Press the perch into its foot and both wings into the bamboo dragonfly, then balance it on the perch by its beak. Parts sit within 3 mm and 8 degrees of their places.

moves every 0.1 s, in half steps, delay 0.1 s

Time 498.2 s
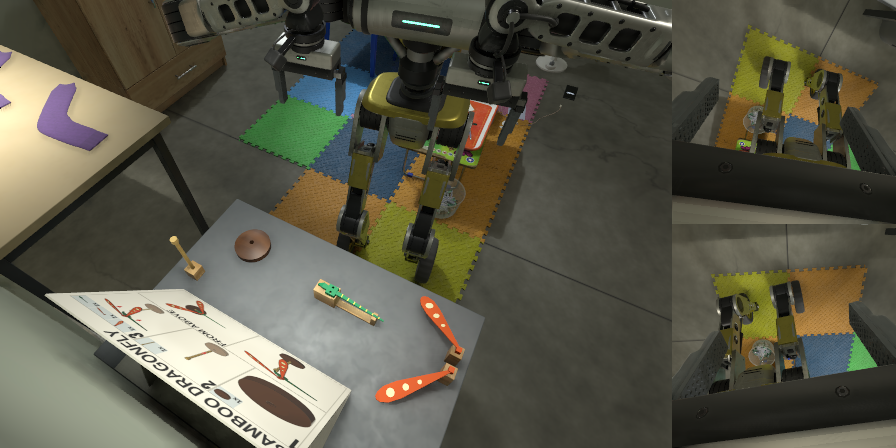C555 R486615406500600500406500534110e426588437 L556609377500600500406500534110e626567366

hold
B505500500
B517500500
B532500500
B545500500
B552500500
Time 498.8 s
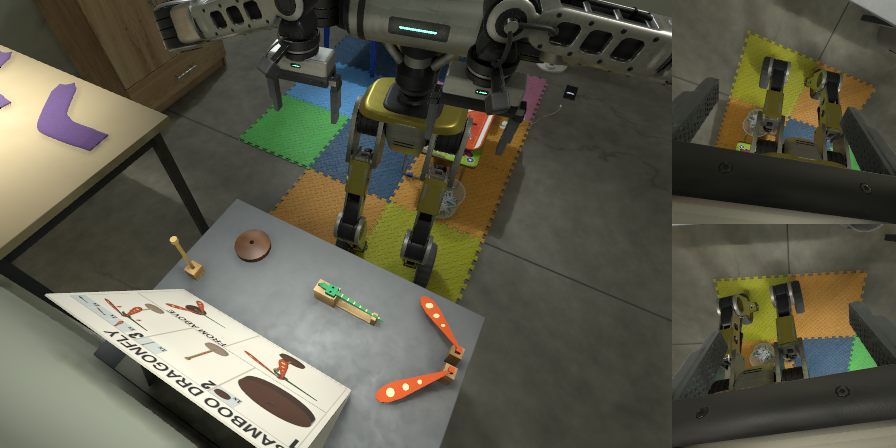C555 R483615397500600500406500534110e424588430 L553609368500600500406500534110e623567359

B553500500
B547500500
B536500499
B521500499
hold
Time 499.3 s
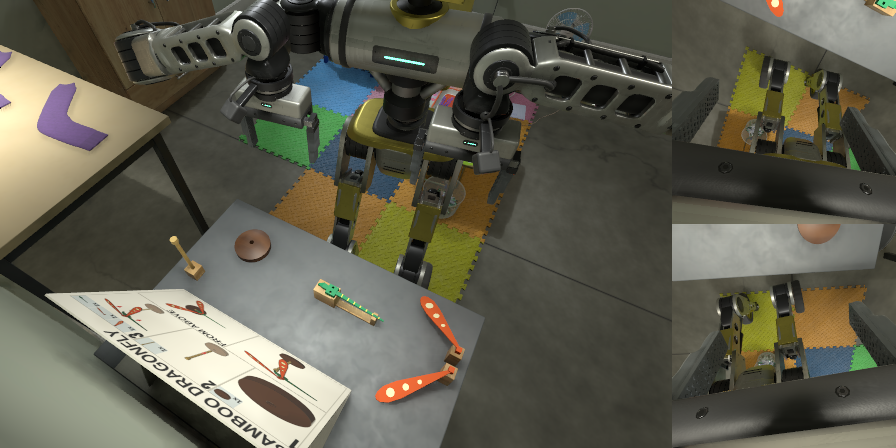C555 R474616373500600501406500534110e415588406 L544610344500600501406500534110e614567335

hold
R496500502 B500500500
R489504494500500500494e495492513
R479508485e488486524
R471508486500500500494e490486528
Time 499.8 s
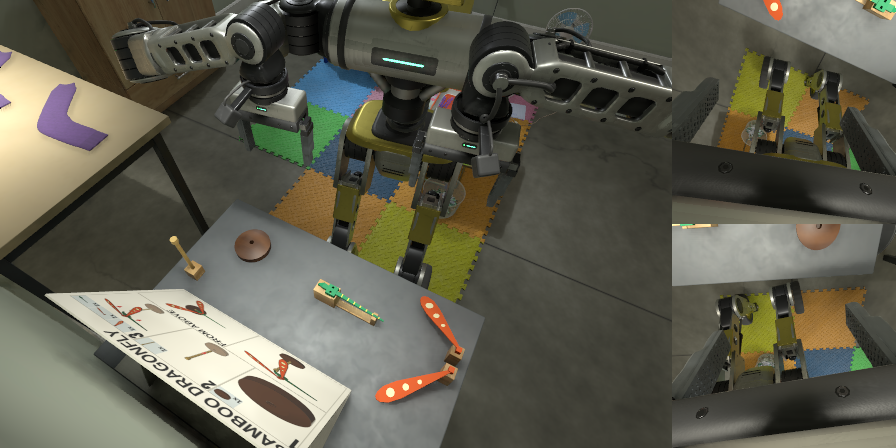C555 R472616371500600501406500534104e414587405 L543610343500600501406500534110e614567333

R463510485e488488533
R454514478500500500492e487492536
R446518474
R442520474500500500491
R437522474
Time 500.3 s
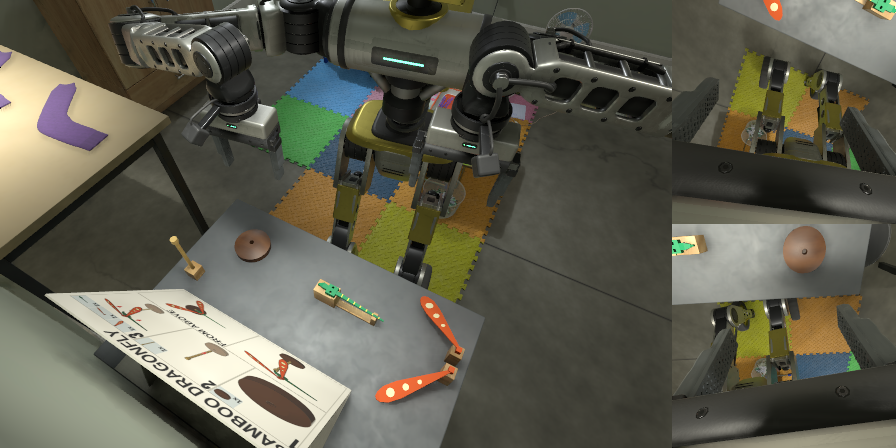C555 R460620366500600501406500534082e410585414 L544609343500600500406500534110e614567333

R432520472499500498490
R429520469
R430520466500500500491
R430522466
R430522466500500500491
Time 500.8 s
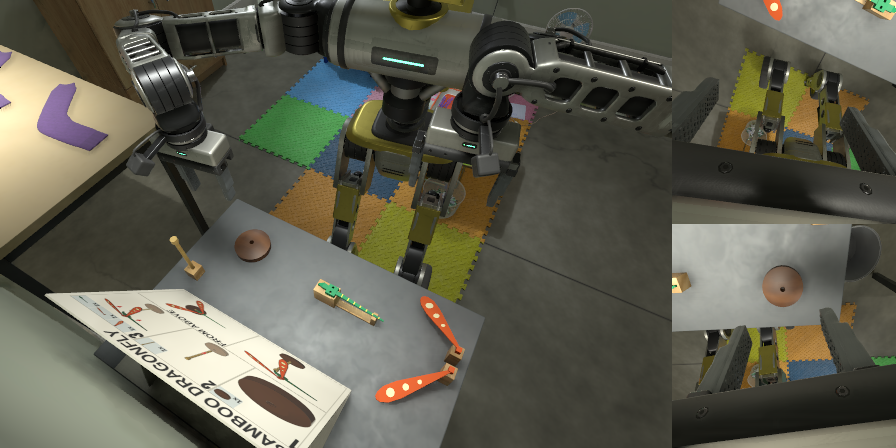C555 R440626357502600501406501534063e409589420 L544609343500600500406500534110e614567333

R429522469
R431522470500500500492
R439526473
R449534475500500500497
R462540481
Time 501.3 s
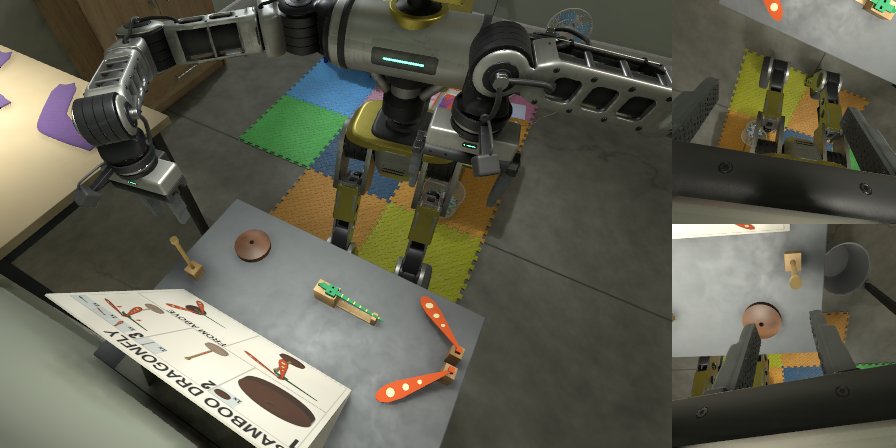C555 R422633349502600502406502534042e409591419 L544609343500600500406500534110e614567333

R475542486
R485540491
R493536494
R497526497
R497516499498500501503e499498503
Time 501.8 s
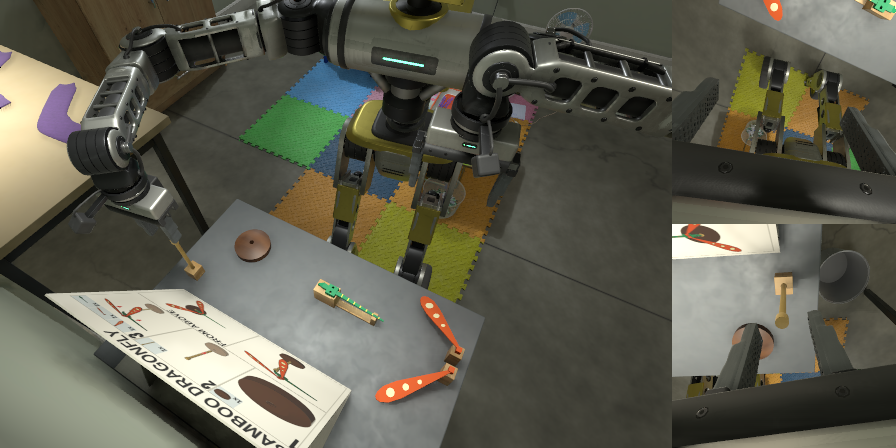C555 R417644346502600502406502534043e410595417 L544609343500600500406500534110e614567333

hold
R500502500500500500496
hold
hold
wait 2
R501504502
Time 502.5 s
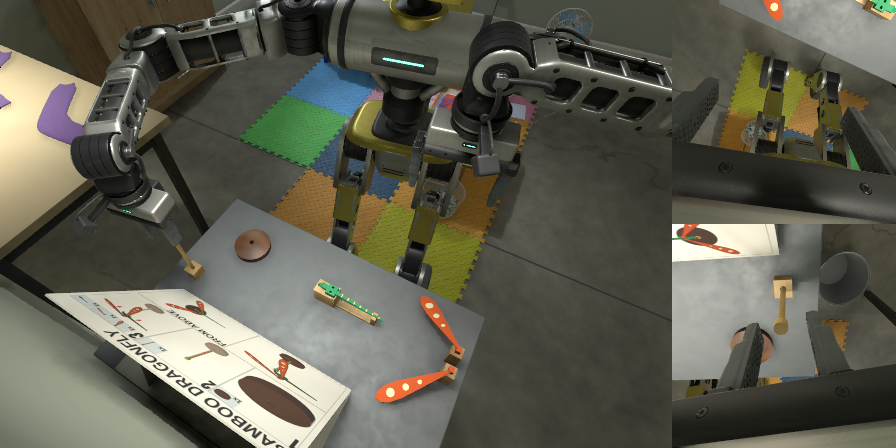C555 R416645346502600502406502534040e409595418 L544609343500600500406500534110e614567333

R503510503498500501503
R506518504499500503500
R507524506499500503492
R505530507499500503500
R504532505
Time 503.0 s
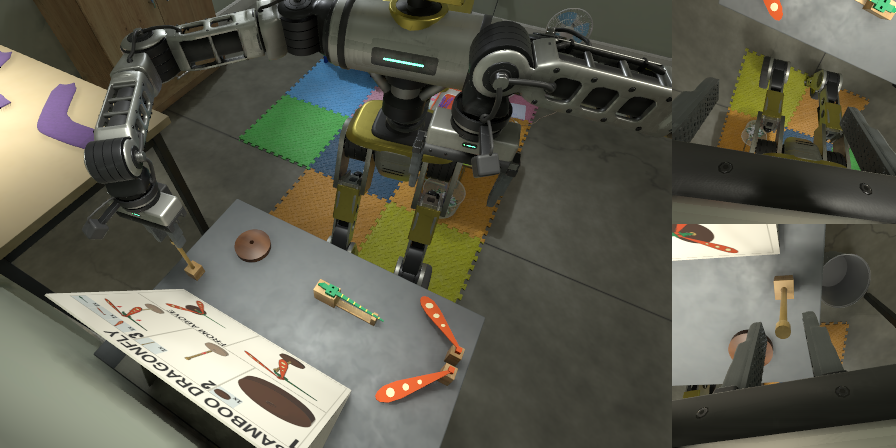C555 R418649347501600500406500534034e409596419 L544609343500600500406500534110e614567333

R503530501498500501497
R502528499498500501496
R500520500
R500514500
hold
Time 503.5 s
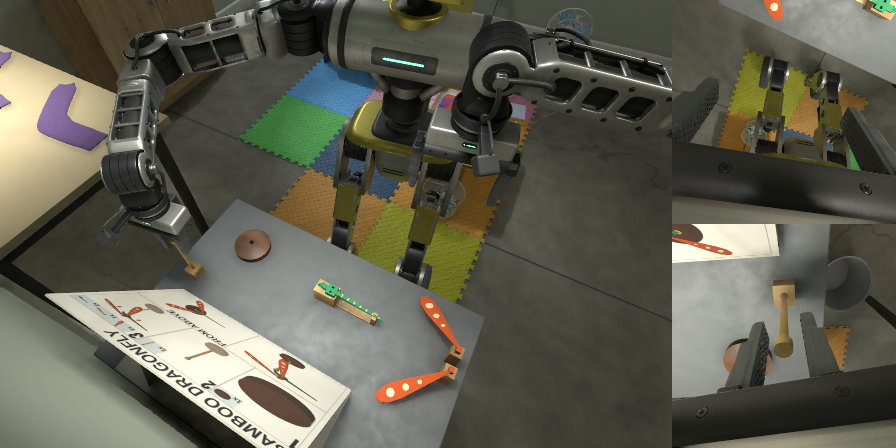C555 R418657348500600500406500534030e409598420 L544609343500600500406500534110e614567333

R500502500
R500500500500500500470
hold
hold
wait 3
R500496500
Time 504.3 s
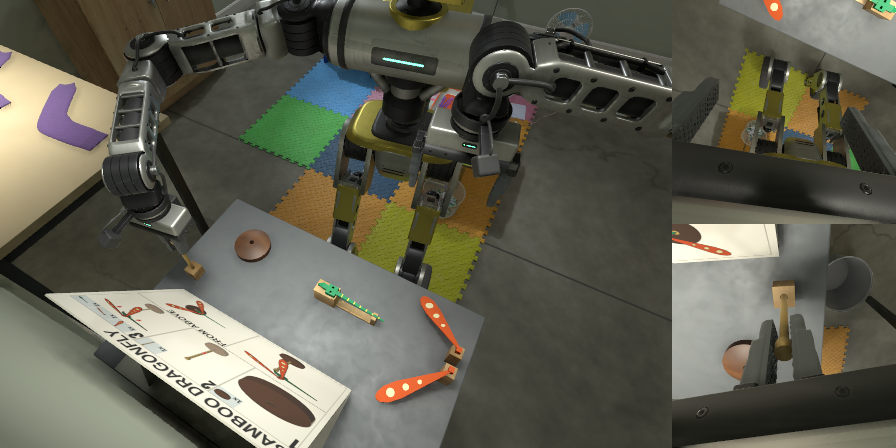C555 R418657348500600500406500534013e409599420 L544609343500600500406500534110e614567333

R500492500
R500484500
R500478500
R500472500
R500466500
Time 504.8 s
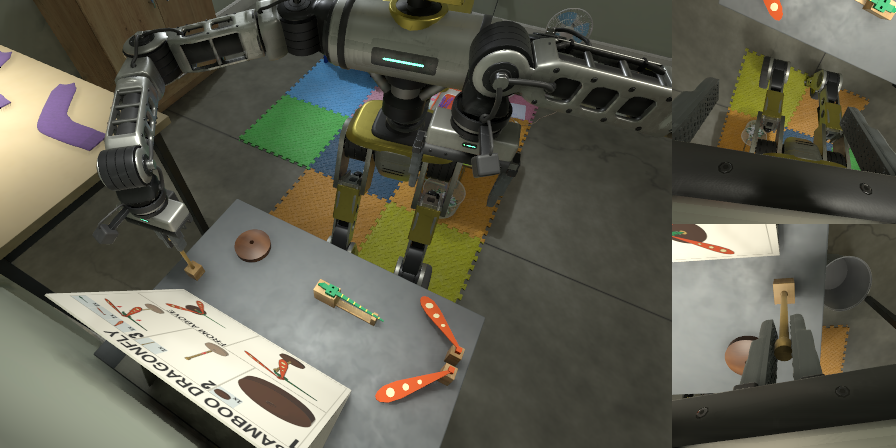C555 R418653348500600500406500534013e409598420 L544609343500600500406500534110e614567333

R506462504
R515464509
R526476517
R540490523
R545500527
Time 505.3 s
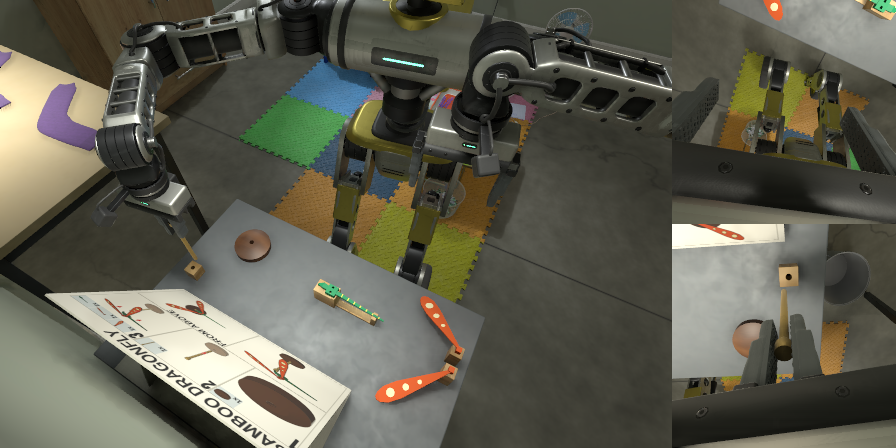C555 R423645350499600499406500534013e409595421 L544609343500600500406500534110e614567333

R545504527502500499500
R548502528
R549502530
R546502529
R544502528
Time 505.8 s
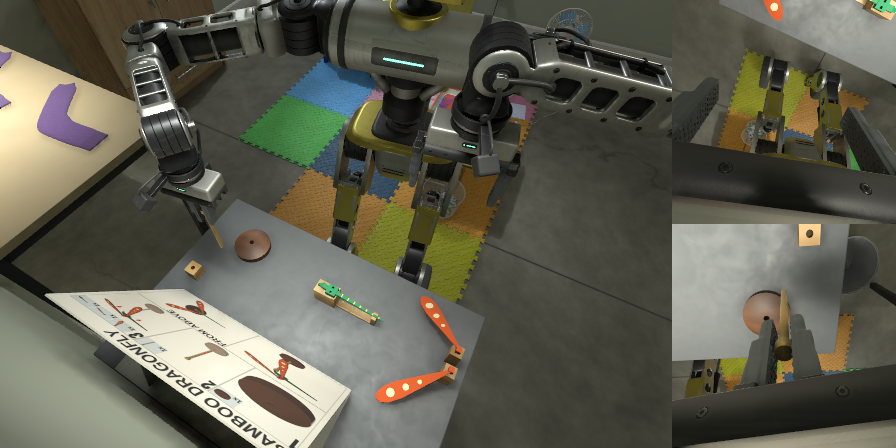C555 R437645359499600500406499534013e408595425 L544609343500600500406500534110e614567333

R541502526
R540502525
R536506520
R528512515
R516518508
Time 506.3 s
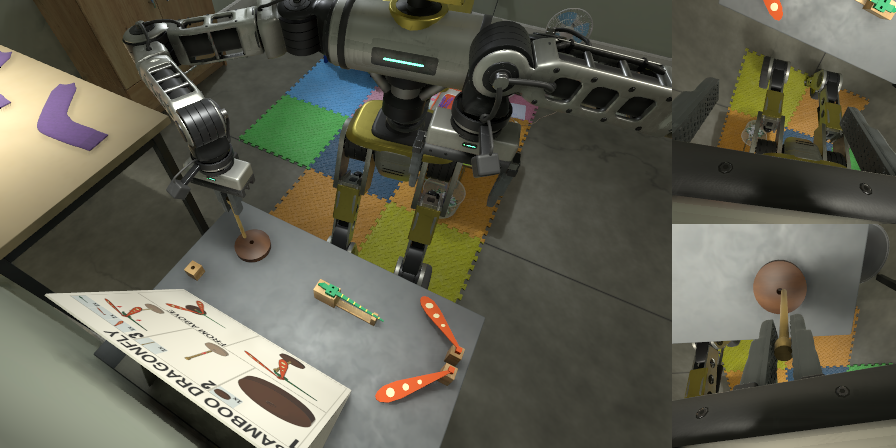C555 R447647364499600500406499534013e408596426 L544609343500600500406500534110e614567333

R506520504
R500516500e500498500
R500510500
R500504500
hold
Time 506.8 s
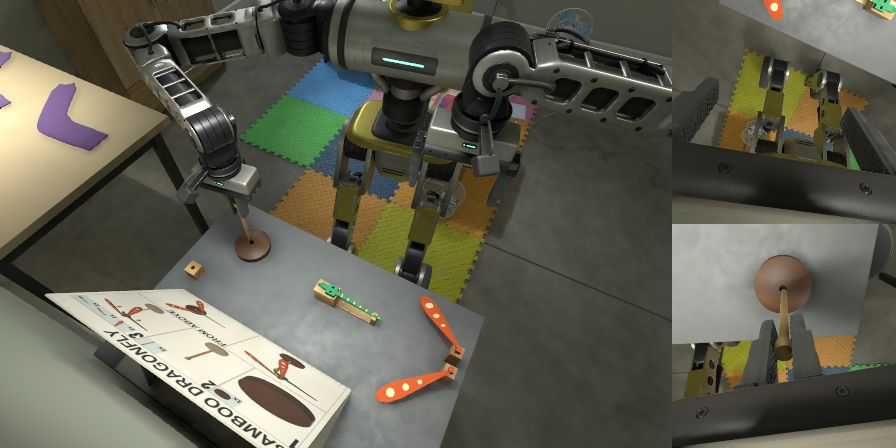C555 R448651365500600500406500534013e408597425 L544609343500600500406500534110e614567333

hold
R501502497
R500506496
R500508496
R500508500
R500510500
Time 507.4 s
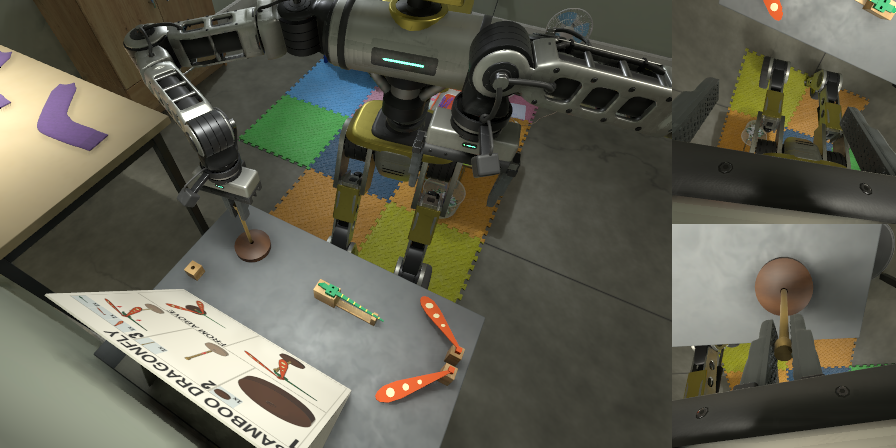C555 R448652364500600500406500534013e408597425 L544609343500600500406500534110e614567333

R500510500
R500510500
R502510499
R502510499
R500510500
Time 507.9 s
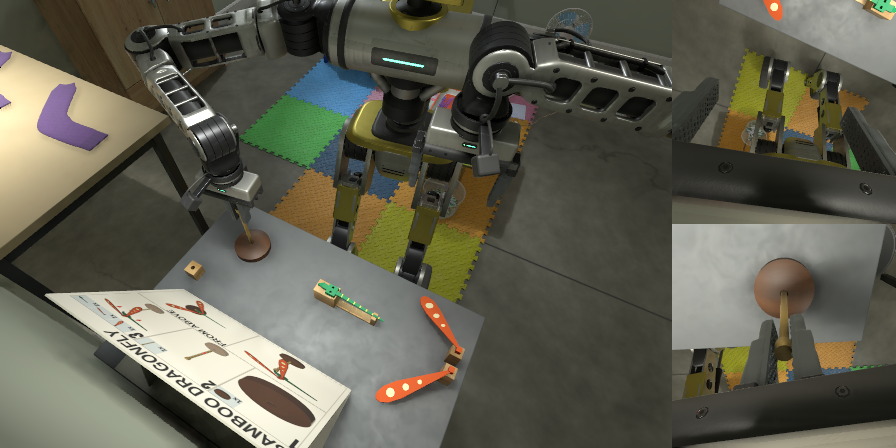C555 R448655365500600500406500534013e408598425 L544609343500600500406500534110e614567333

R500510500
R498508501
R500506500
R500506500
hold
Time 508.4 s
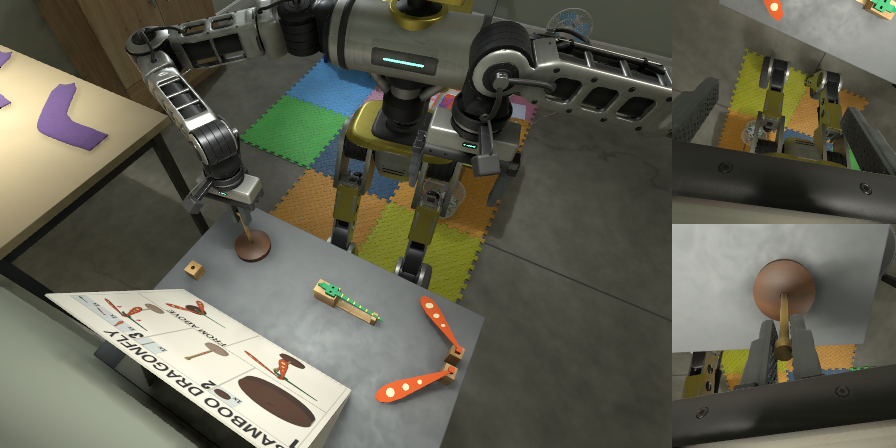C555 R448657365500600500406500534013e408599425 L544609343500600500406500534110e614567333

hold
R498506501
hold
R500508500
R500510500
hold
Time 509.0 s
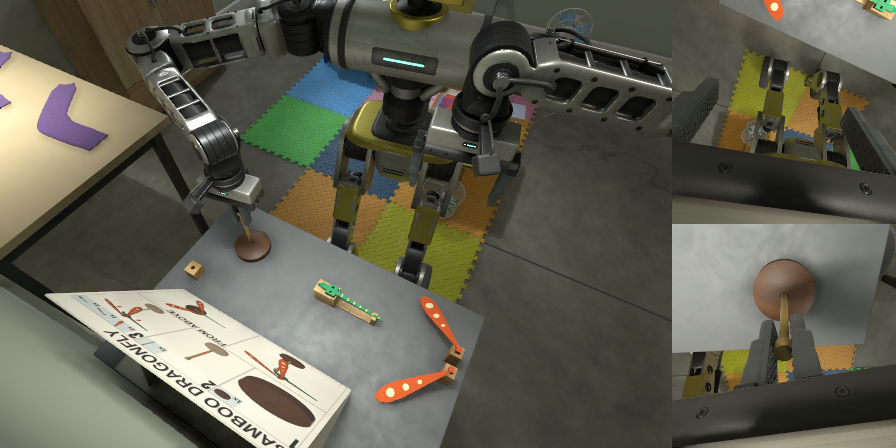C555 R448657365499600500406500534013e408599425 L544609343500600500406500534110e614567333

R500512500
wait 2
R498508501
R498504501
R500500500
R500498500
R500494500
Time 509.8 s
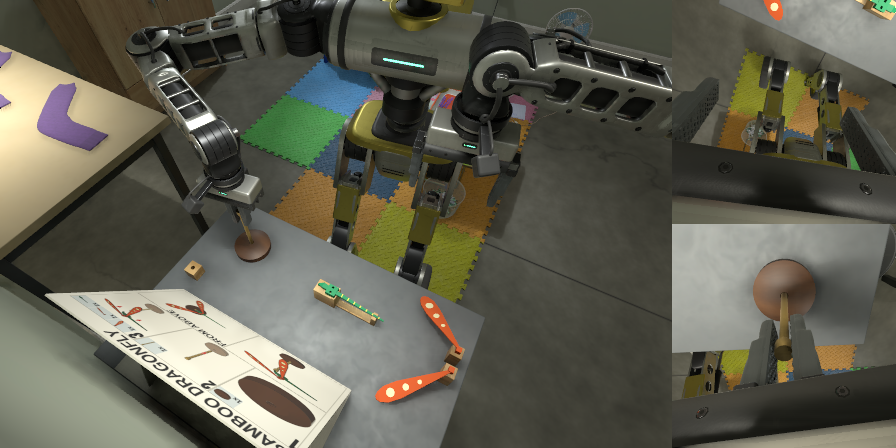C555 R448657365500600500406500534013e408599425 L544609343500600500406500534110e614567333

R500492500
hold
hold
R500498500
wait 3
R500502500
R500506500
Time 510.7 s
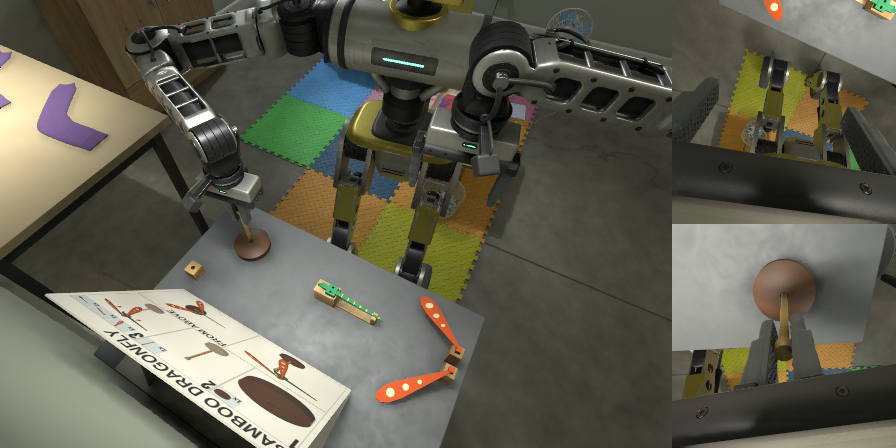C555 R448655365500600500406500534013e408598425 L544609343500600500406500534110e614567333

R500508500
R499506498500500500527
hold
R500502500
hold
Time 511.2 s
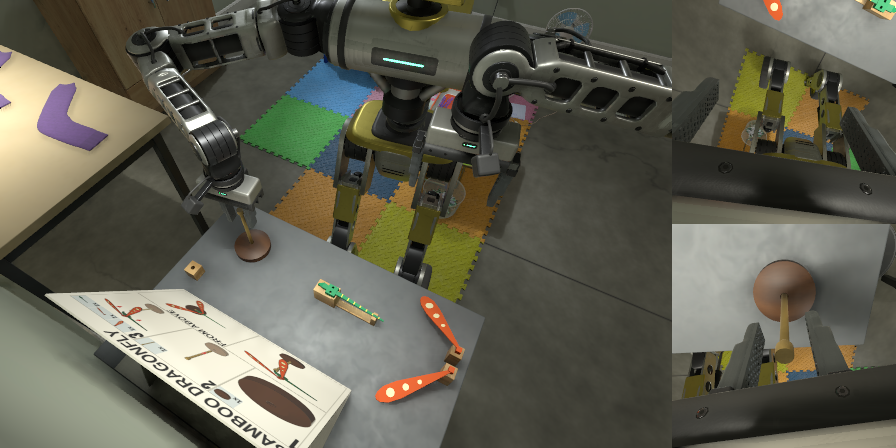C555 R448657364500600500406500534040e408599425 L544609343500600500406500534110e614567333

hold
R500496500
R500490500
R500482500500500500505
R500474500
R502466499
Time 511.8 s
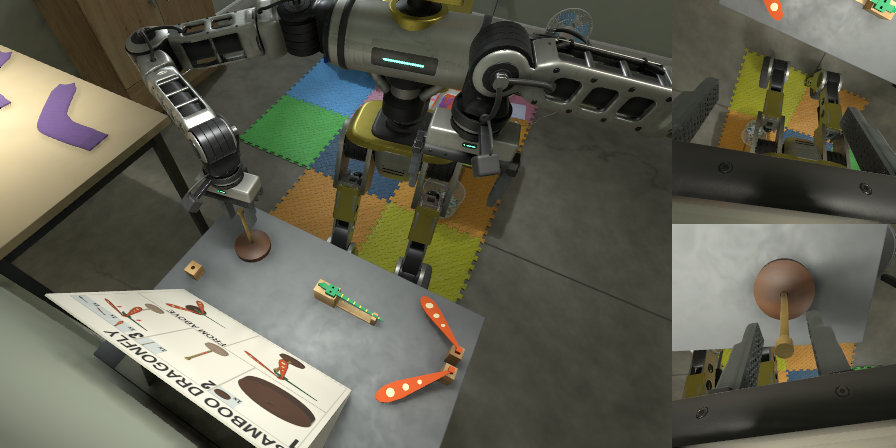C555 R448654364500600500406500534045e408598425 L544609343500600500406500534110e614567333

R502460499500500500503
R501454502
R500448504499498498508
R495450515497496493500
R489454526493496488509
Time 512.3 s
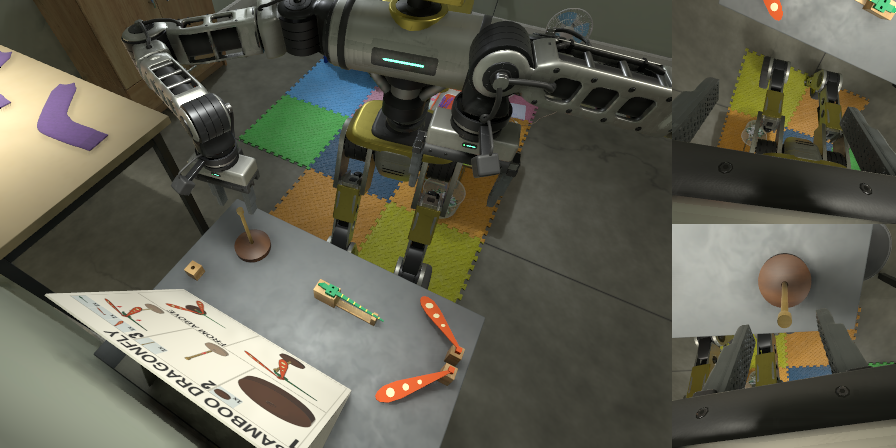C555 R448643365500600500406500534056e408595425 L544609343500600500406500534110e614567333

R485468537489494485500
R484480539488492481510
R482488542490492480500
R483488544490492480509
R483488544487490479500
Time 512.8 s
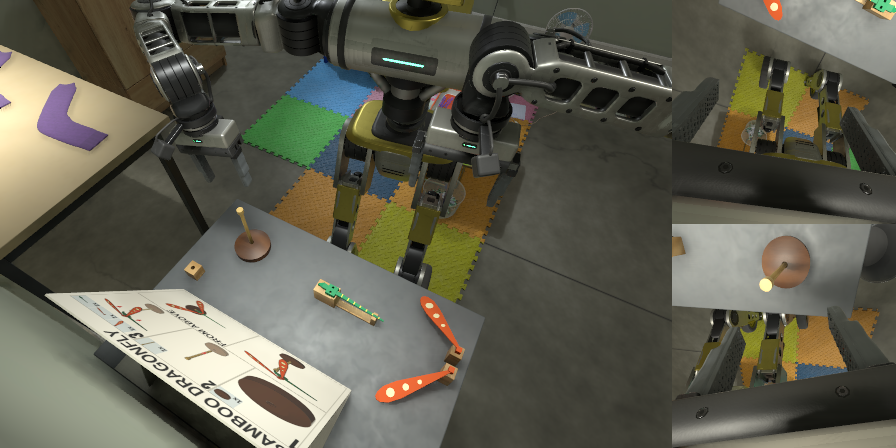C555 R444635374516598491405518527075e408591446 L544609343500600501406500534110e614567333

R482486542487490479508
R482486542490492480500
R482488542491492482507
R484488539489494483500
R487490536491494484506
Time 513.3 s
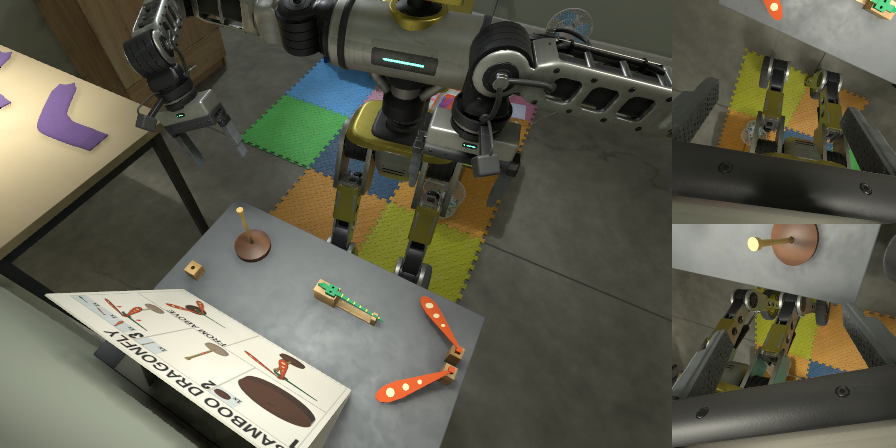C555 R439631386535592482409538516099e414587468 L544609343500600501406500534110e614567333

R489492526493494488500e517512530
R492494516497496493500e509530518 Le502500499
R493494516498498494500e506544510 Le500498500
R495496515498498494504e507554508
R493494516498498494500e508566503
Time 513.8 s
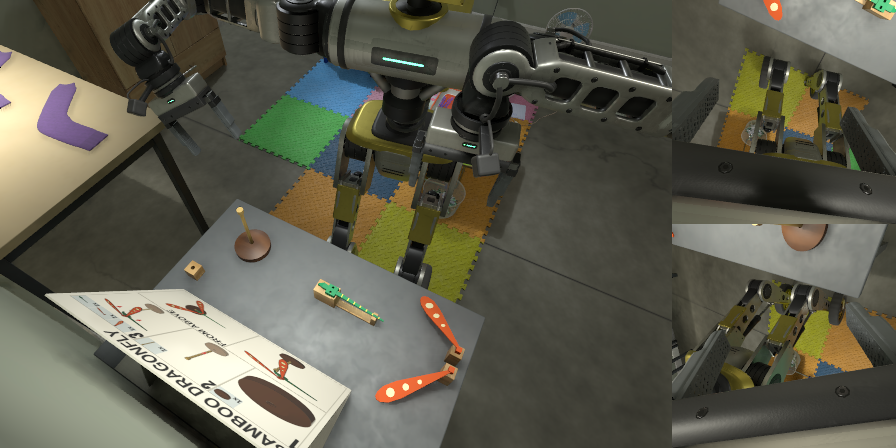C555 R437629393545587478413548509105e419592477 L544609343500600501406500534110e614567333

R493494516495496493500e510574498
R496496512495496493500e509558494
R499498507498498494500
R499498503e503514497
hold
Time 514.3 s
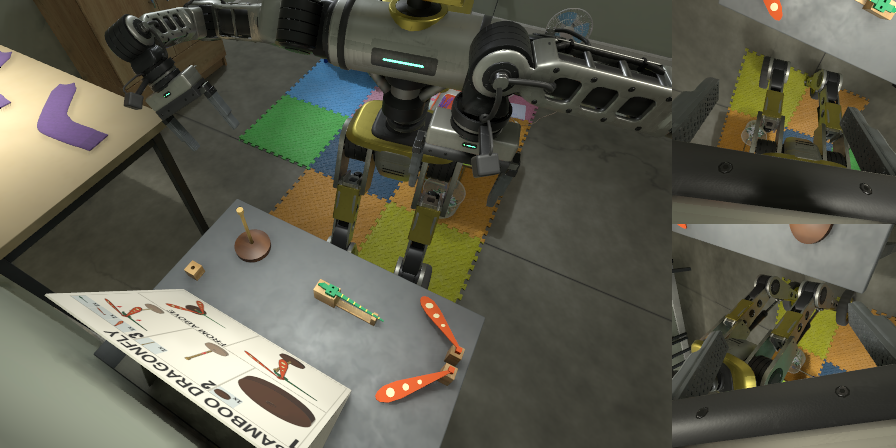C555 R435628397551583476416553505109e421607477 L544609343500600500406500534110e614567333

hold
hold
L500504496
L502508488500502500493
L502514480
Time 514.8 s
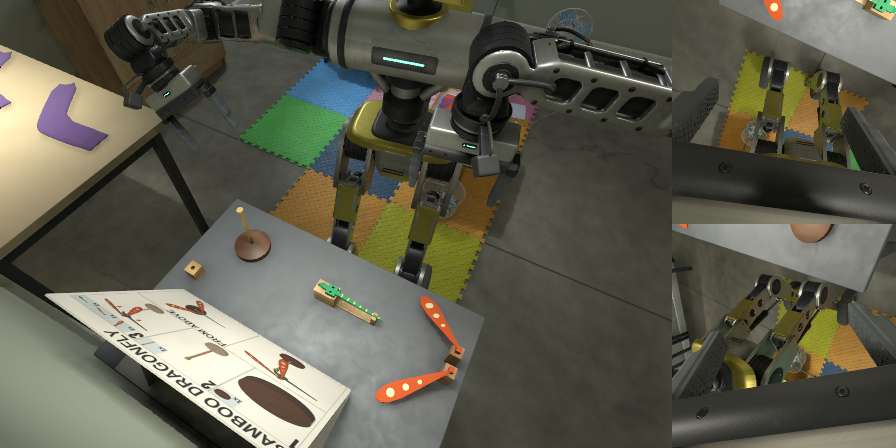C555 R435627397551583476416553506109e422608476 L544610343500600500406500534109e614568332

L503522471500502500493
L504528462500504500500
L504532457500504500491
L506540450500504500500
L506546446500506500490
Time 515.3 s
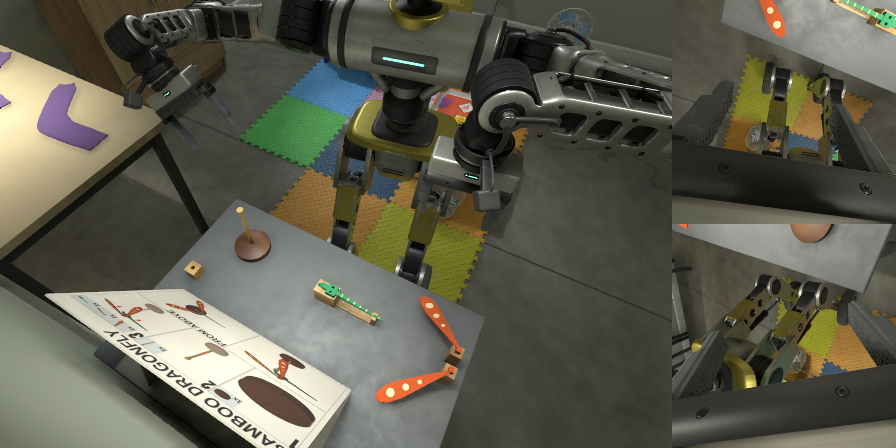C555 R435627397551583476416553506109e422608477 L545617333500600501407500537087e616574332

L506548439500506500500
L508550434498506501489
L507552432498508501500
L506554431500508500489
L506554431500506500500
